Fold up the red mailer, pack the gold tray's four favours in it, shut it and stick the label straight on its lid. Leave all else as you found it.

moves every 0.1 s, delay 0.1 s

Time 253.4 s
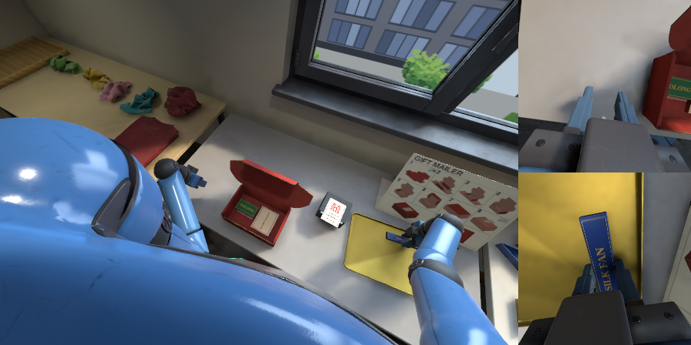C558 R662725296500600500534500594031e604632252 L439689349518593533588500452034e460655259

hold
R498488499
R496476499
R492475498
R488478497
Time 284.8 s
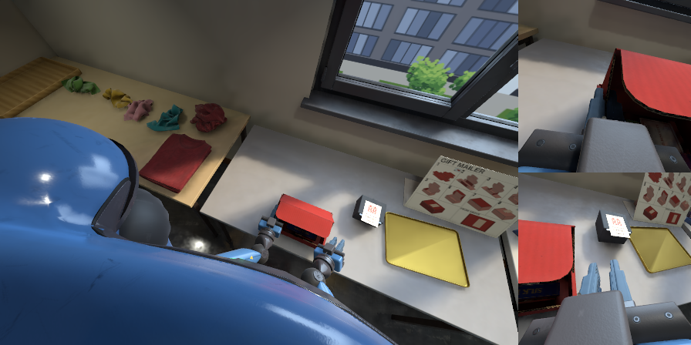C558 R582702291564547561576452456018e567648183 L525714331538518591592499461007e444653255

R501486503485499501500
R499487504486496501500
R496488506486494502500
R493490507486492502500
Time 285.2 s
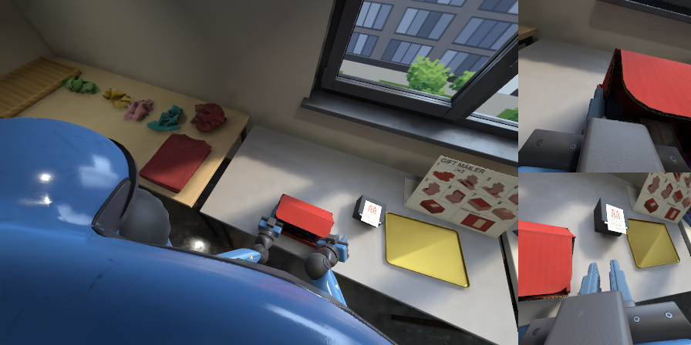C558 R582695292562561549578445470018e564650186 L525714331538518591592499461007e444653255

R490490508487490502500
R489491508487489503500
R487492509488488503500
R487495509488487503500
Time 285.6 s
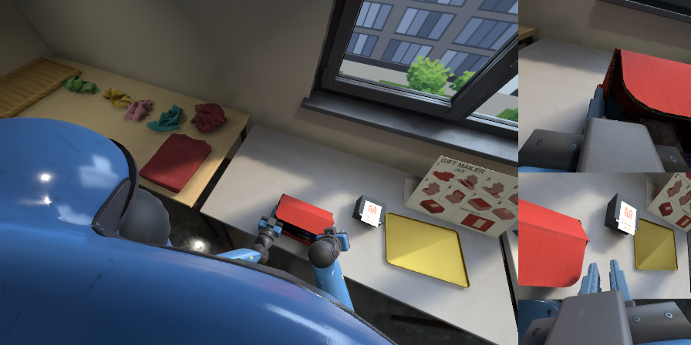C558 R578691295553573544583444493018e561652191 L525714331538518591592499461007e444653255

R488497509489488503500
R489498509490488502507
R488499508490488502500
R487500507491488503514
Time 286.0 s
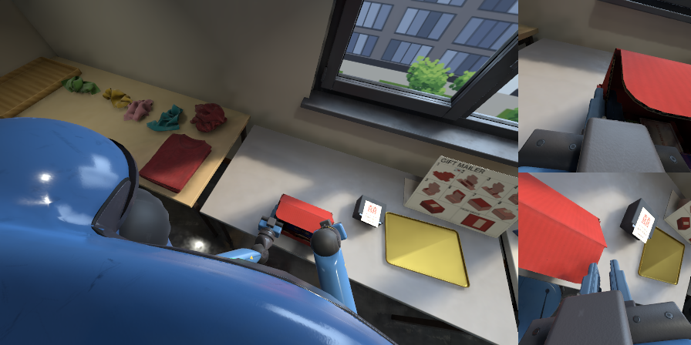C558 R572689299542582540583448519018e560653198 L525714331538518591592499461007e444653255

R488501507492487503500
R488500508492487503510
R488501508492487502500
R489501508492486502506
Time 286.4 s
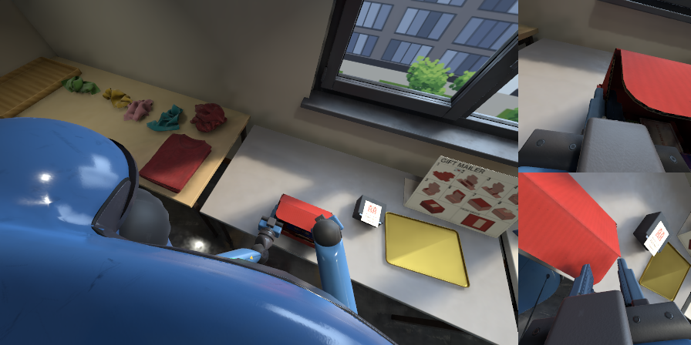C558 R566689303530589535579456544039e558654206 L525714331538518591592499461007e444653255

R489500508493487503500
R488500508493488503507
R488500508493488502500
R489500508493488502500
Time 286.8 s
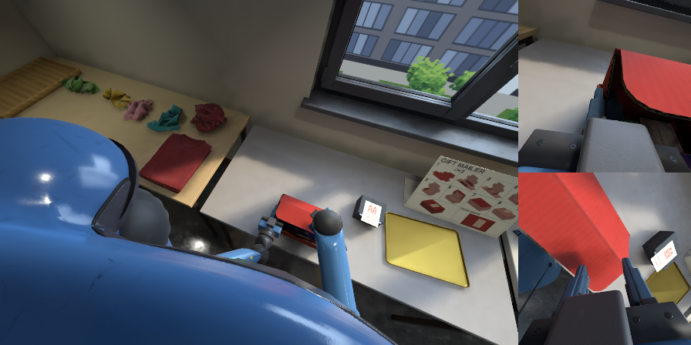C558 R562690306521593530570464561052e557655211 L525714331538518591592499461007e444653255

R490501509493488502500
R490503509493489502500
R489504508494489502500
R490505508494489502500
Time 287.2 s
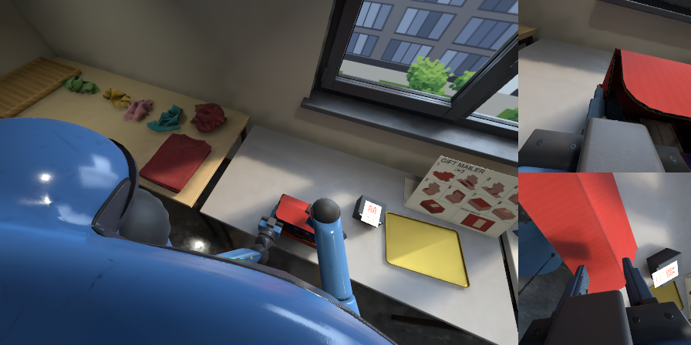C558 R557690310514596523559473576052e556655219 L525714331538518591592499461007e444653255

R490506508494490502500
R490506508494491502500
R491506508495491502500
R493505506496493501500
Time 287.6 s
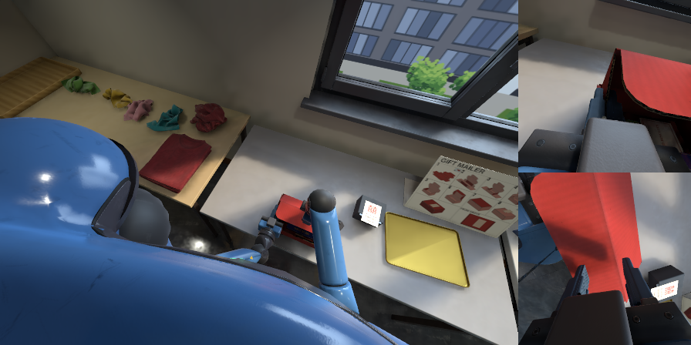C558 R552693313508598516546482587052e556654227 L525714331538518591592499461007e444653255

R497502502498496500500
R500500501
hold
hold
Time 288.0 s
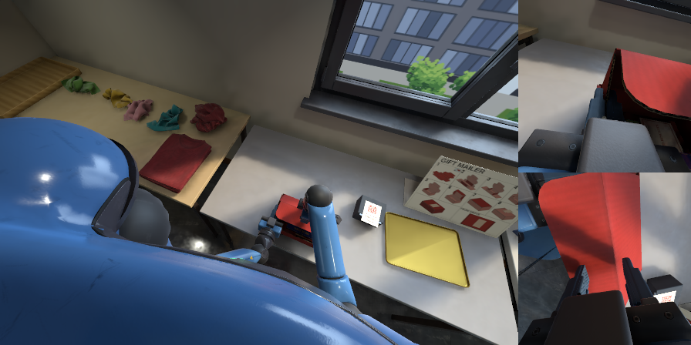C558 R550694315506599513540486591052e555654230 L525714331538518590592499461007e444653255

hold
R500501500
R501503500
R500504500
R500504500
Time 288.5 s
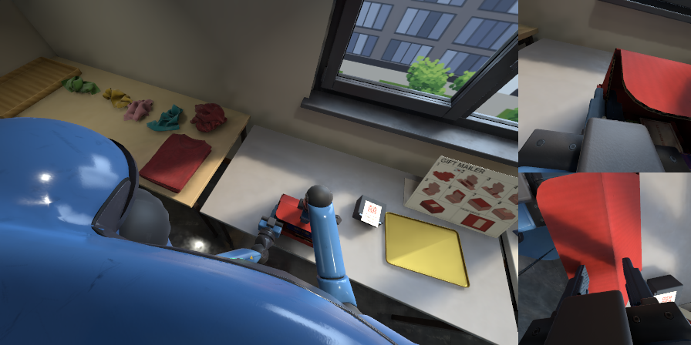C558 R550695315506599513540486590052e555654230 L525714331538518591592499461007e444653255

R500504500
R500504501
R500504501
R501503500 L501501501499500500511
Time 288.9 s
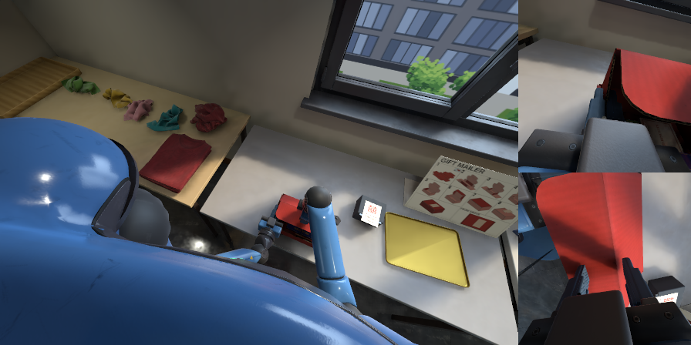C558 R550697315506599513540486590052e555654229 L525714331538518591592499461007e444653255

R501502500
hold
hold
hold
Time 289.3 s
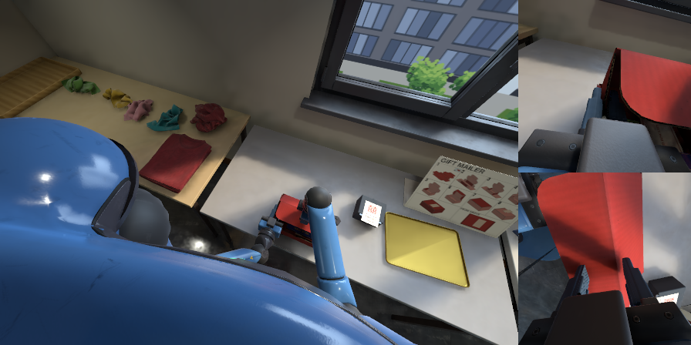C558 R551697315506599513540486590052e556654229 L525715331538519590592498461018e444654255

hold
hold
hold
R500500500 L494497489500500500506
L489494478
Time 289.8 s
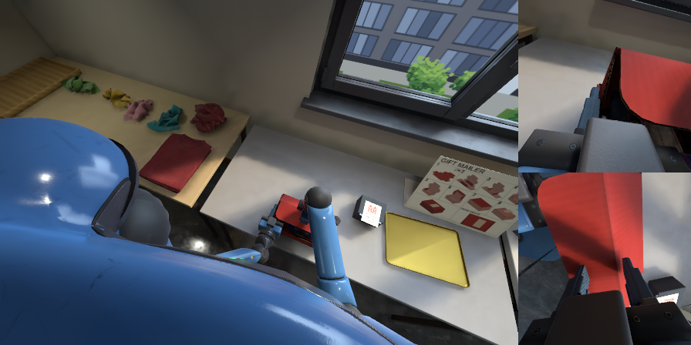C558 R551697315506599513540486590052e555654229 L525715331538519590592498461018e444653255

L489494477
L491496482
L492498488499500502500
L491500494498501505500
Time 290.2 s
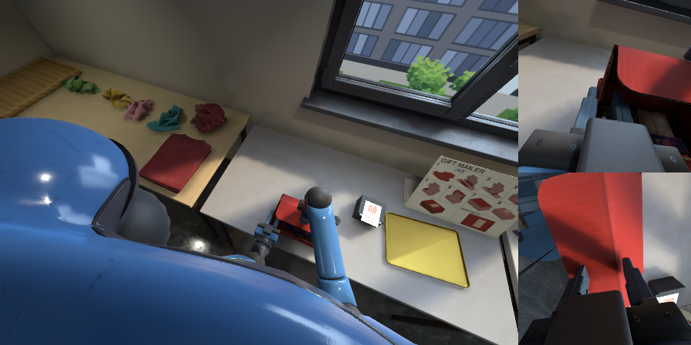C558 R551697315506599513540486590052e556654229 L520712321538520590592499461024e435652256

L488501498497501509500
L485502501495500513500
L483501504494499514500
L484500506494499514500
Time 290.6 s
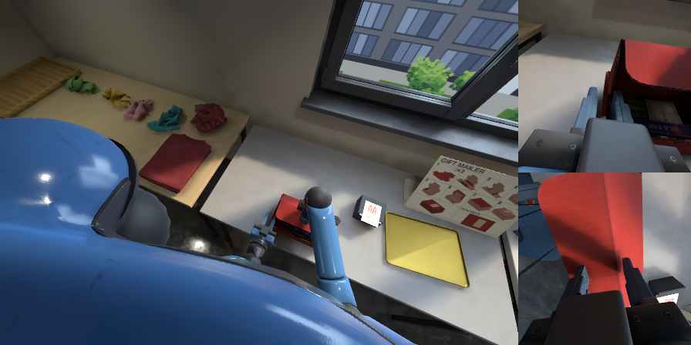C558 R550697315506599513540486590052e555654229 L515713321536529589591509461024e430650254

L485499507495497513500
R500501499 L486498509496495513500
R500502499 L488496512496494514500
R500502499 L489495514496493514500
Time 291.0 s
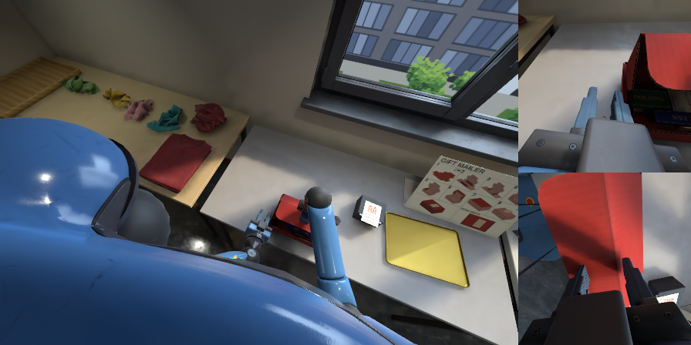C558 R551697315506599513540486590052e555654229 L508713324524543587590524463024e428649250

R500503498 L490494514495494513500
R499504497 L492494514493495512500
R499504497 L495495515491496510500
R499504498 L499497517490499508500
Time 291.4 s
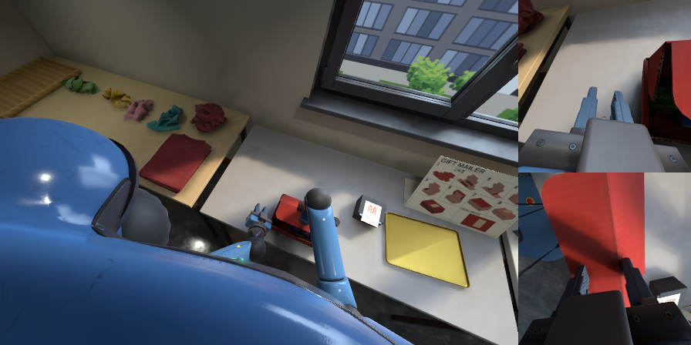C558 R550699314506599513540486590052e555654228 L504710331506555583586540468024e435650247

R499505498 L502497521488501509500
R498505498 L504498525486503510500
R499505498 L508498528486505509500
R499506498 L510498528488507508500
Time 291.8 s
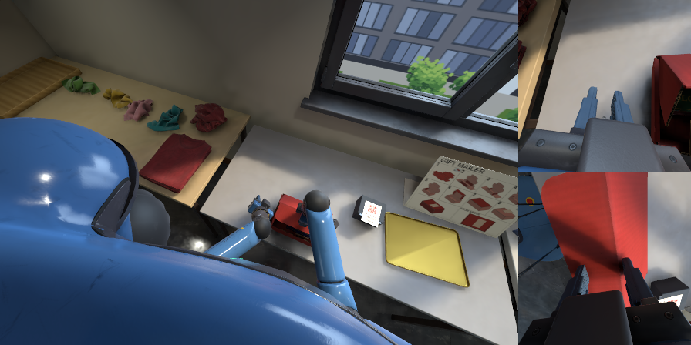C558 R550700313506599513540486590052e556654227 L504709339500568573581543460024e443653248

R499506497 L510499526492509506500
R499505497501500500500 L510500523495510504500
R499504498502500499500 L513502519496512502500
R499504498503500498500 L516502517496514501512
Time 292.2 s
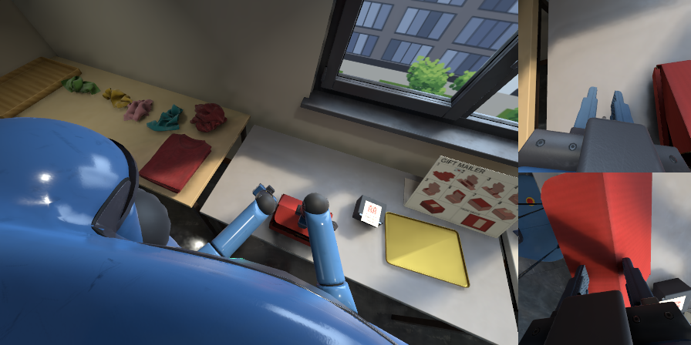C558 R549702312506599514540485590052e556654224 L509709352503578562569544442024e456655257

R500504499504500499500 L517502516496516501500
R500504499503500499500 L518503515496517500524
R500504499502500499500 L520505513496517500500
R500504499502500499500 L521505513496517500522
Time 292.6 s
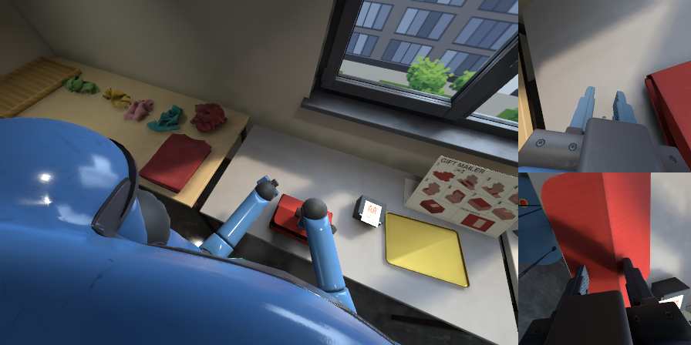C558 R549704311508598519540480589052e556655221 L517711359517582555552540424045e461655264

R500503500502500499500 L520505512497516499500
R500503500502500499500 L519505511498515499511
L521505510500515499500
R500501500501500500500 L523505508501515499511
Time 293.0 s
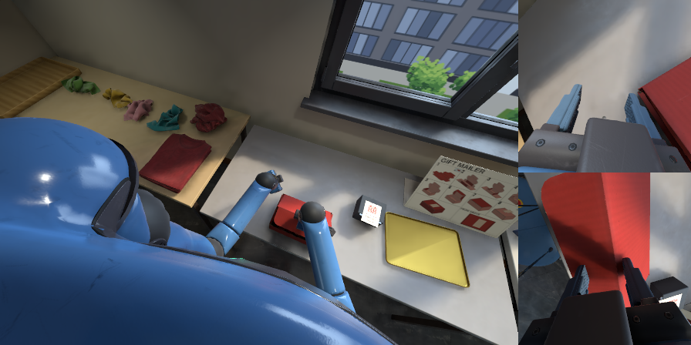C558 R549705311510597521540476589052e556655219 L526713364530584546532536413071e466654272

L524505506501515498500
L525506505502515497512
L525507504503515497500
L526508502503514497500
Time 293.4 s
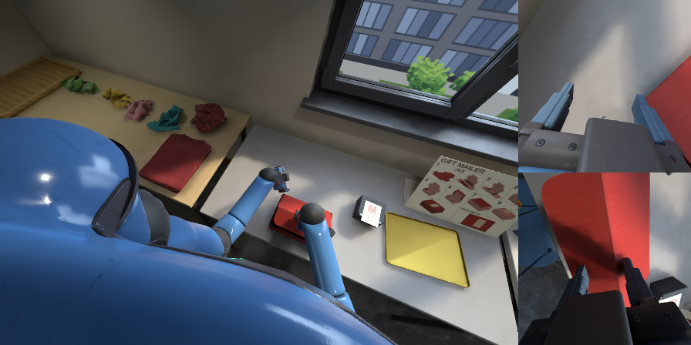C558 R549705311509597522540476589052e556655219 L537716367542581540512538408094e471652279

L525508501502513498500
L524507498502513498500
L524507495502513498500
L524508493501512499500
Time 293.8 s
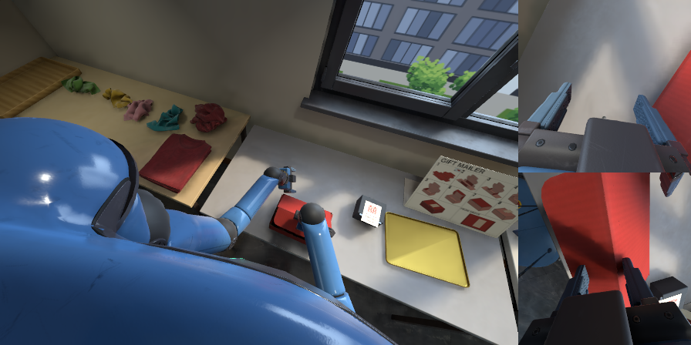C558 R549705311509597522540476589052e556655219 L548720367553579533495541409094e475650285

L525507492501511500500
L526507492501510500500
L526507491501509499500
L525507491501509499500
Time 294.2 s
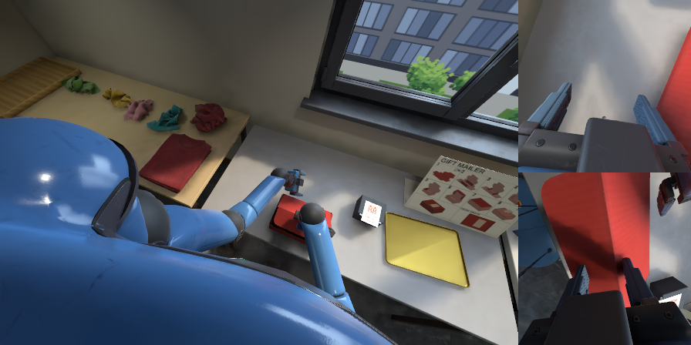C558 R549705311510597522540476589052e556655219 L558723364557578526481543412094e480648289

L524508491500509500500
L521508491499509501500
L517510488497508502500
L513511488496507503500
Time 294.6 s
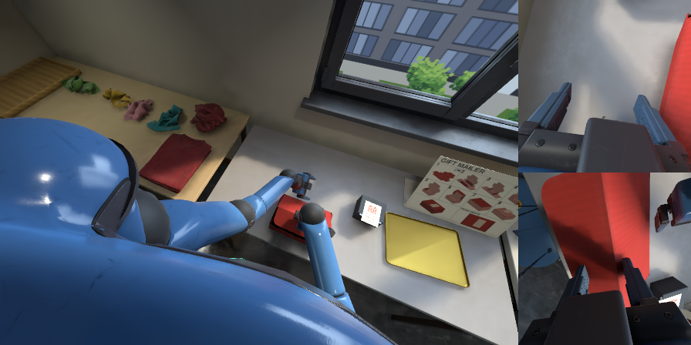C558 R549705311509597522540476589052e556655219 L570727359560578516468542415094e490641297

L507507492
L502502497499502500500
hold
hold
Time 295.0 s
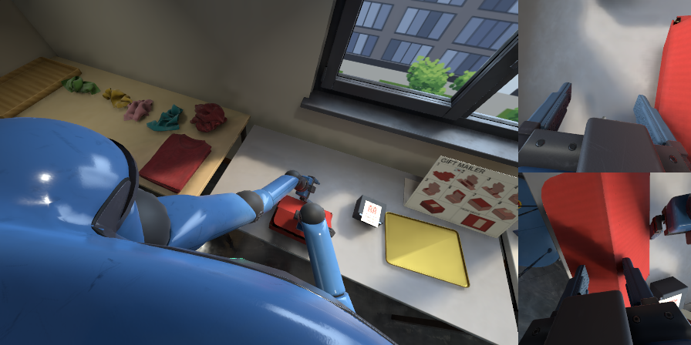C558 R549705311509597522540476589052e556655219 L572729356560580511463539416094e493638300

R500501500502500499500
R500503500504500498500
R500504500505500498500
R500504501505500498500
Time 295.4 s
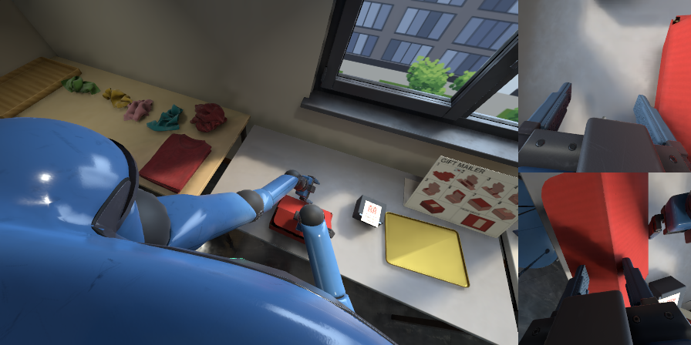C558 R549706311511596525539473588052e556655218 L572729357560580510462539416094e494638300

R500505501504500498500
R500506501504500498500
R500507501504500498500
R500506502504500498500
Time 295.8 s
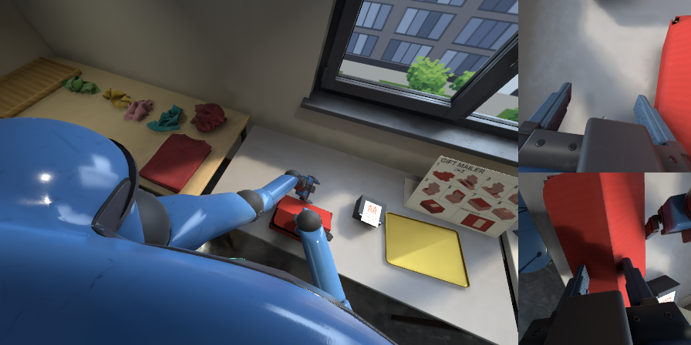C558 R549708311514594532539465586052e557655214 L572729357560580510462539416094e494638301

R501506502503500499500
R501507502503500499500
R501507502
R501507502502500499500
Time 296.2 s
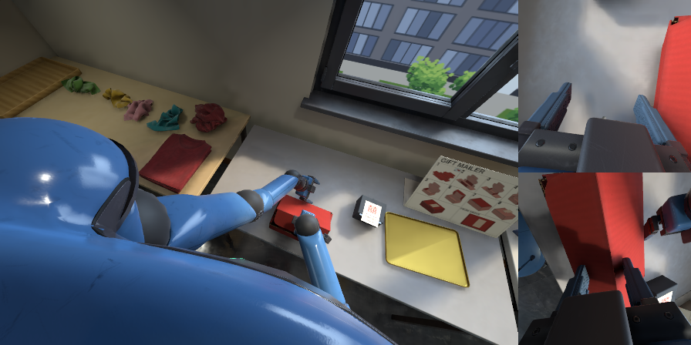C558 R549710311516592536538461584052e557655213 L572729357560579510462539416094e494638301

R501506502
R501506502502500499500
R501506502
R500506501
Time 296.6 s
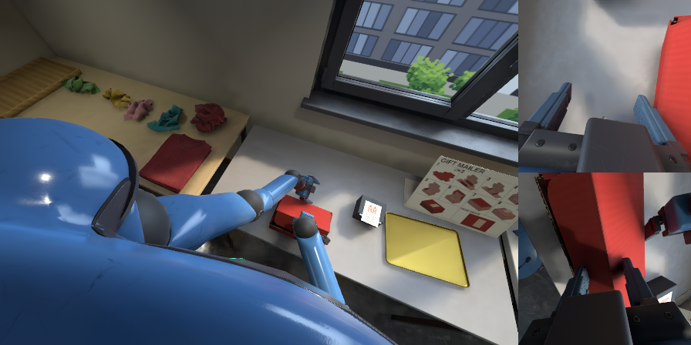C558 R549713312517591538537458583052e558655212 L572729357560579510462539416094e494638301

R500505501502500499500
R501505501
R501503501501500500500
hold
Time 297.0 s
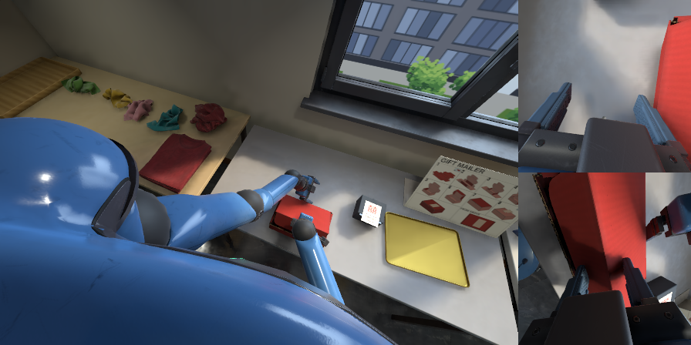C558 R549714312518590540537457582053e558655211 L572729357560580510462539416094e494638301

hold
R500504500502500499500
R500506500504500498500
R500506499504500498500
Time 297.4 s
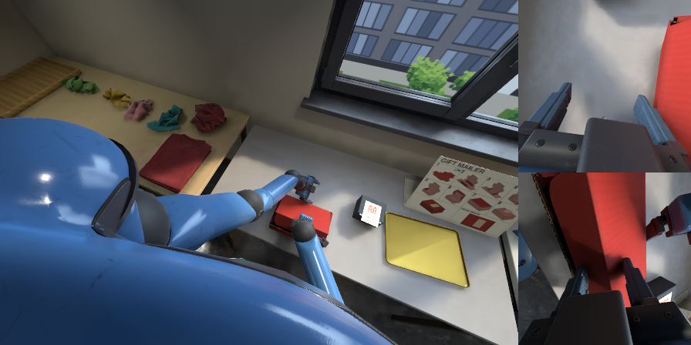C558 R549716312519589542536454581052e558655210 L572729357560580510462539416094e494638301

R500506499505500498500
R500507499505500498500
R499507499505500498500
R499507499505500498500
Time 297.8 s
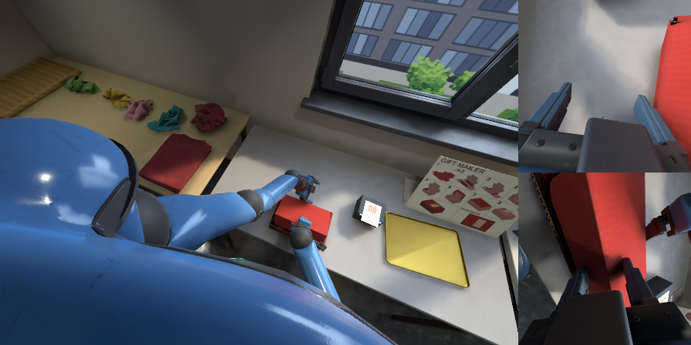C558 R549718311522585549535447577053e559655207 L572729357560580510462539416094e494638301

R500506499503500498500
R499505498497500501500
R498505497491500504503
R499504497488500506500
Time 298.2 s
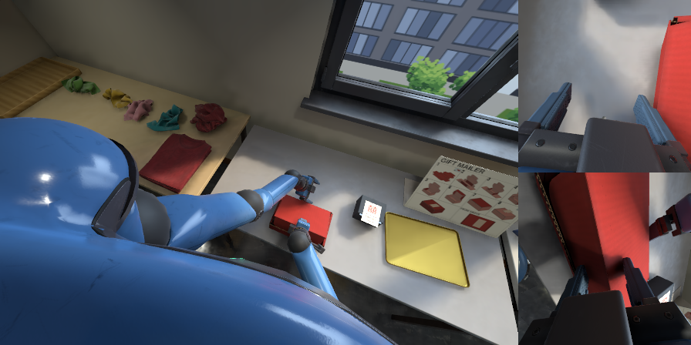C558 R548720310520587546535450579053e559655208 L572729357560580510462539416094e494638301

R498503496486500506509
R498503495486500506500
R497503495487500506504
R497505494487500506500
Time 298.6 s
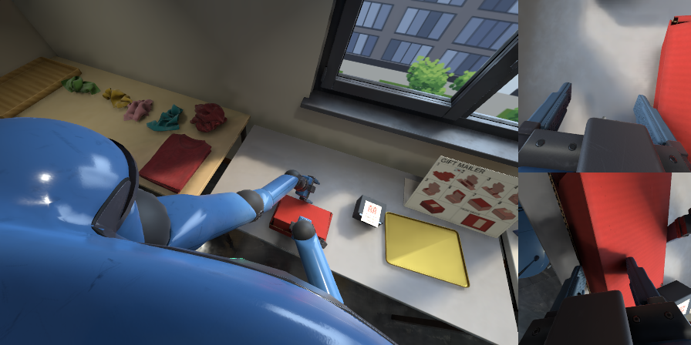C558 R547721308512595528539470587066e557655214 L572729357560580510462539416094e494638300

R498505495489500505500
R499503497494500503500
hold
hold
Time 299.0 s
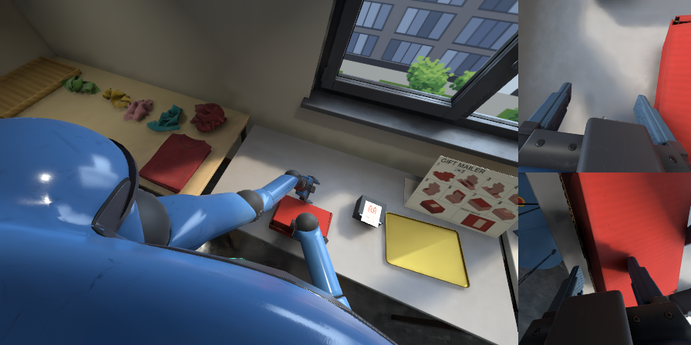C558 R547723307508598518540480589066e556655218 L572729356560580510462539416094e494638300

R499503498496500502504
R498505496492500503500
R499505497492500503500
R499504499493500503500
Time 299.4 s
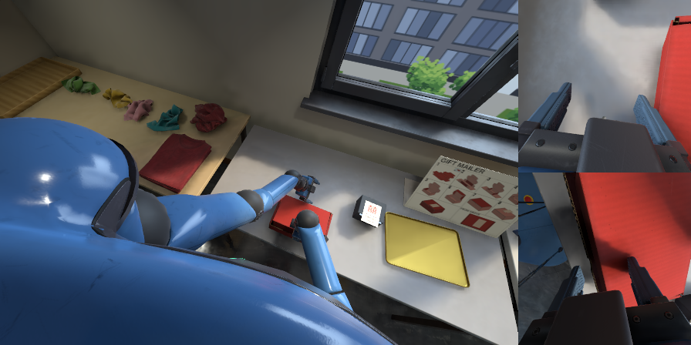C558 R546724306505599511541488591066e556655221 L572729357560580510462539416094e494638300

R500505499495500503500
R500505499497500502500
R500505499498500501500
R500506500
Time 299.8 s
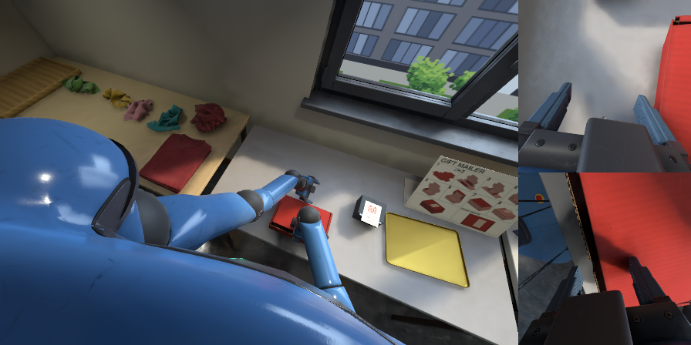C558 R546726305501600504541495591070e556654225 L572729357560580510462539416094e494638300

R500506500499500500500
R500504500
hold
hold
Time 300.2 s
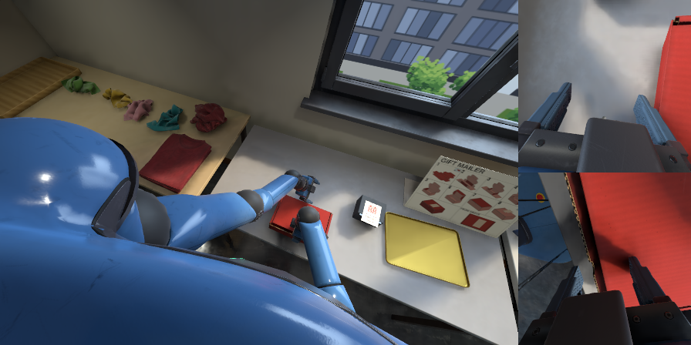C558 R546728305502600504541496591070e556654225 L572729357560580510462539416094e494638300

hold
R500498500
R500496499
R500494500
R500494500
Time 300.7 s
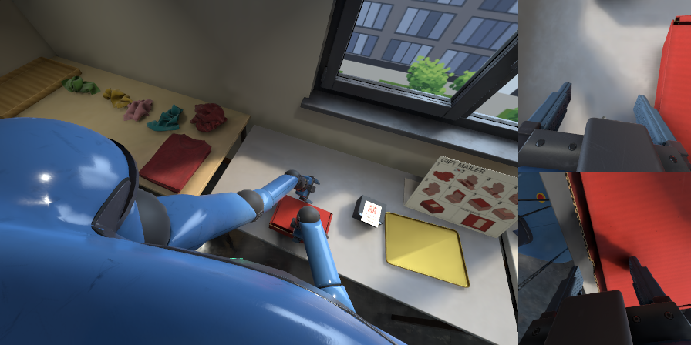C558 R546726305501600504541496591070e555654225 L572729357560580510462539416094e494638300

R500493500
R499493500
R500494500
R500494500
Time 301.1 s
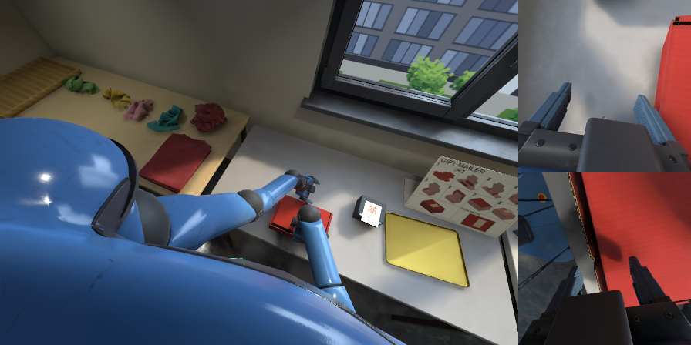C558 R546723305501600504541496591070e556654225 L572729357560580510462539416094e494638300

R500494500
R500494500
R500494500
R500495499
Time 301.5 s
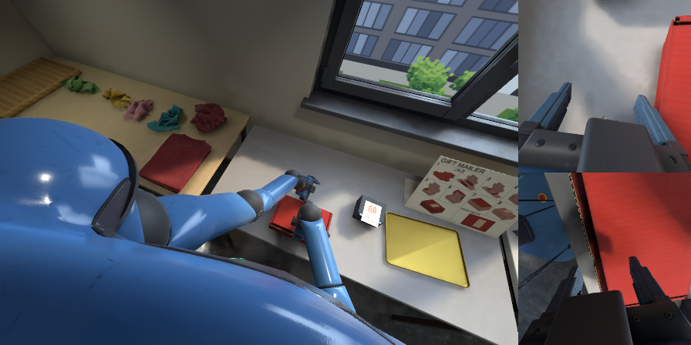C558 R546721305501600504541496591070e556654224 L572729357560580510462539416094e494638300

hold
hold
hold
R499501501502500499500
R498503502505500498500
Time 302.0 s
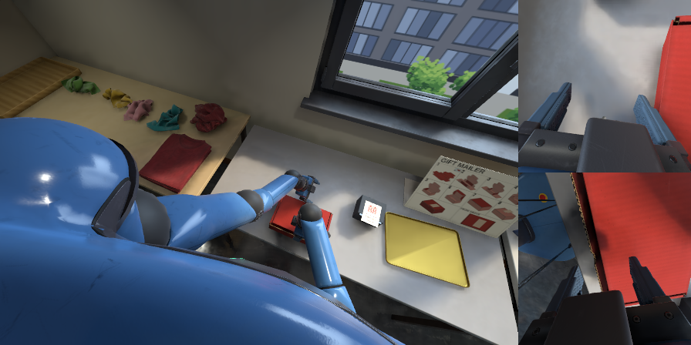C558 R546720305501600504541496591070e556654224 L572729357560580510462539416094e494638300

R498505501507500497500
R497505501508500496500
R497505501509500496500
R498505501509500496500
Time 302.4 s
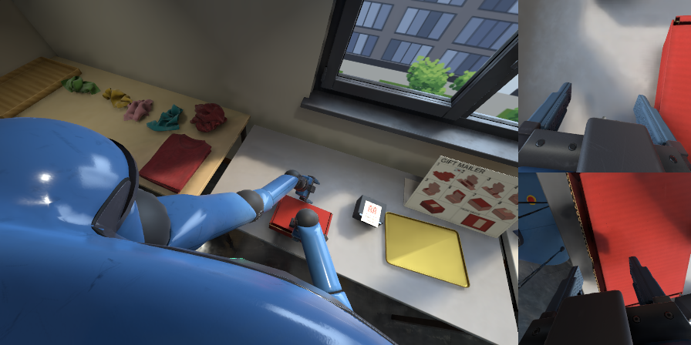C558 R545722306506599513540486590070e556655220 L572729357560580510462539416094e494638300

R499506500509500496500
R499506500509500497500
R499506499509500496500
R499506500510500495500
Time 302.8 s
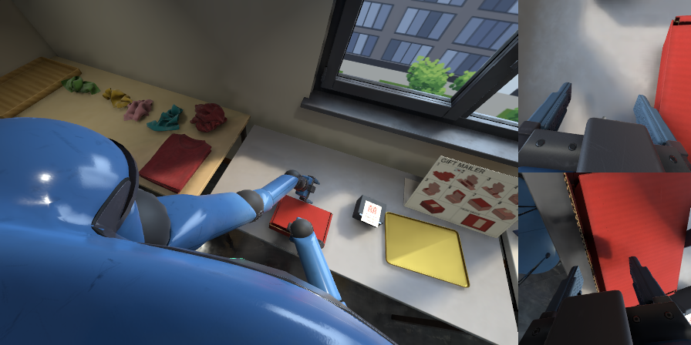C558 R545725306512596526539471587070e557655214 L572729357560580510462539416094e494638300

R500506501509500496500
R502505503506500498500
R503503506503500499500 L500500499
R504502507 L499500498
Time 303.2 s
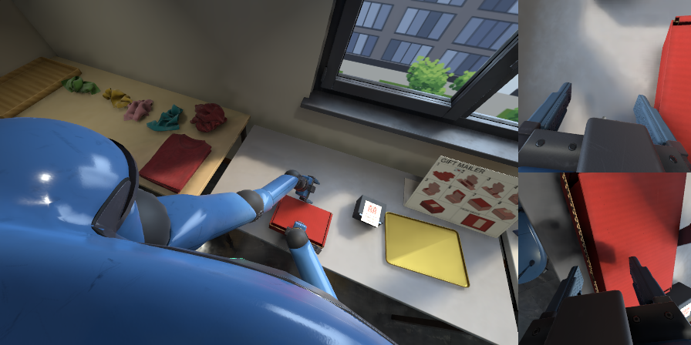C558 R545728307517591538537458583070e558655211 L572729357560579510462539416094e494638300

R503501504 L499500498
R501500501 L499500498
R500500500 L499500497
L499500496
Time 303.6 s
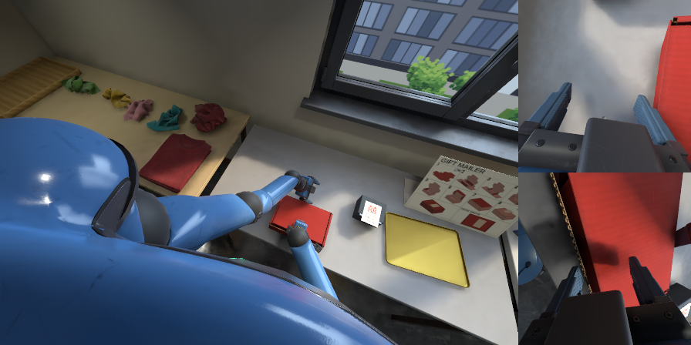C558 R546728308517591539537458583070e558655211 L572729356560580510462539416094e493639299

L499500497
L499500498
L499500498
L498500497
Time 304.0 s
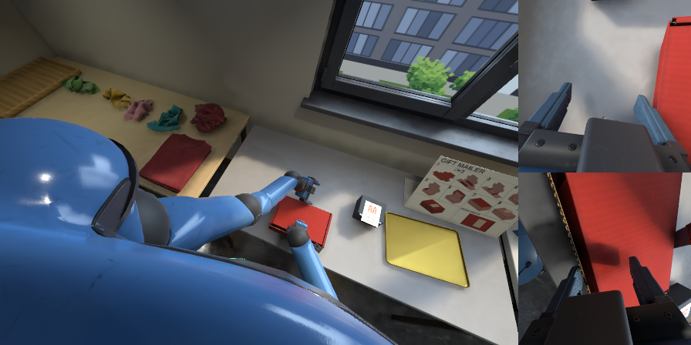C558 R546728308517591539537458583071e558655212 L572729355560580510462539416093e492640298

hold
L498500497
L499500497
hold
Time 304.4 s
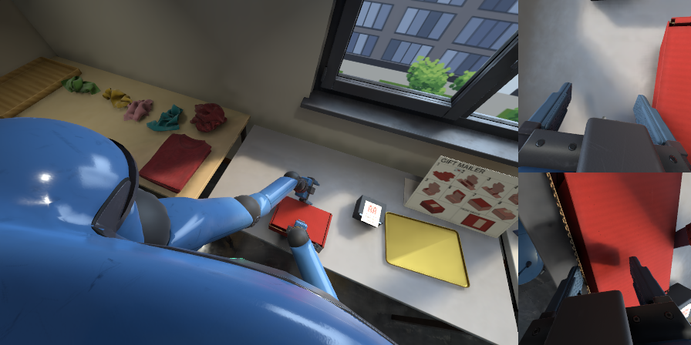C558 R546728308517591538537458583071e558655212 L571729355560579511463540416093e491641297

hold
L499501498
L498501497
hold
L498501497
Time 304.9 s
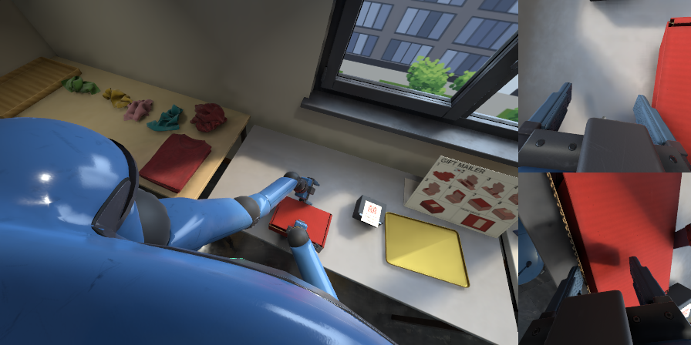C558 R546728308517591538537458583071e558655212 L571729354560579511462540416093e491641296

L498501496
L498501495
hold
L499501497
